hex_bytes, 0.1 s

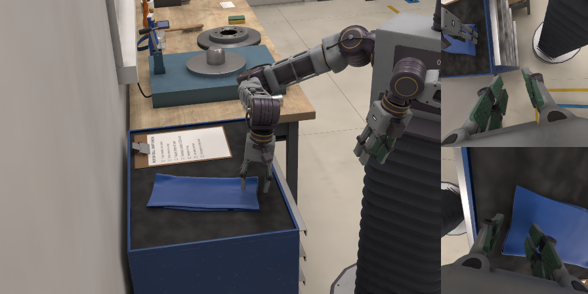R 51 943 1421, -13 99 0, -99 -13 10, 52. L 335 760 1253, -24 95 21, 93 17 33, 40. Camera 993, -3 50 87, 100 5 0

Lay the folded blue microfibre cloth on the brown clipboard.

8077FA80480C7F38137D1800800800800800800A4E
